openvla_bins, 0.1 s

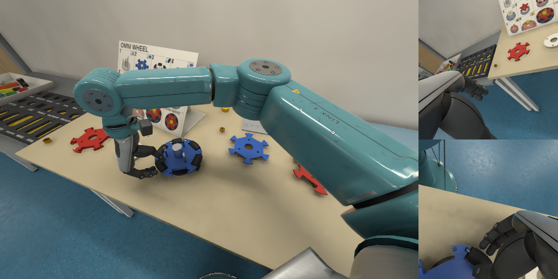R -151 72 401, 47 35 81, -64 76 4, 25, tips 14 27 124, 24 67 125, 7 67 125. L -482 124 36, 0 72 70, 38 64 -66, 96, tips 15 12 123, 21 -106 124, 4 -106 125. Base. Head -23 44. Camera 382, 0 -72 -70

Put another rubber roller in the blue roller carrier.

125 125 122 127 129 129 80 128 128 128 128 129 128 128 129 128 128 128 128 128 128 128 255 128 128 128 128 128 128 128 128 128 128 128 128 128 128
